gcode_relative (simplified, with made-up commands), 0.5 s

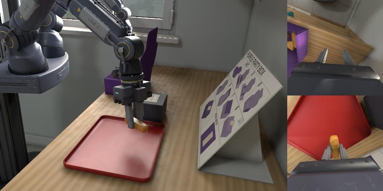R 527 -550 74, 11 -13 -98, 77 64 0, 26. L 499 218 110, 17 0 -99, 1 100 0, 50. Base. Camera 509 -1215 437, 5 92 -38, 100 -4 5

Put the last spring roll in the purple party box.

T1 G91 G1 X-23.5 Y132.8 Z39.1 A-0.1 B-0.3 C10.6 S24.1
T2 G91 G1 X-0.2 Y0.7 Z0.0
